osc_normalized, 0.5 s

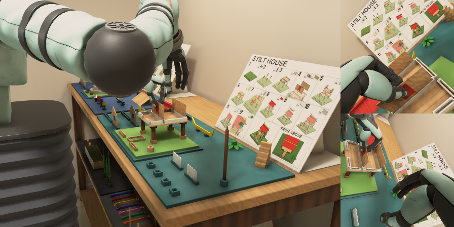R 410 -192 228, 1 1 -100, 80 60 1, 40, tips 13 13 104, 18 66 105, 3 65 106. L 445 6 132, 9 -9 -99, -100 2 -9, 0, tips 13 -34 105, 17 -44 106, 3 -44 105. Base. Camera 77 -902 388, 40 87 -28, 91 -41 0

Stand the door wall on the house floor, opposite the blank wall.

[0.001, 0.002, 0.000, 0.000, 0.000, 0.000, 0.00, 0.000, 0.000, 0.000, 0.000, 0.000, 0.000, 0.000, 0.000, 0.000, 0.002, 0.004, -0.024, 0.000, 0.000, 0.000, 1.00, 0.000, 0.000, 0.000, 0.000, 0.000, 0.000, 0.000, 0.000, 0.000, 0.000, 0.000, 0.000]
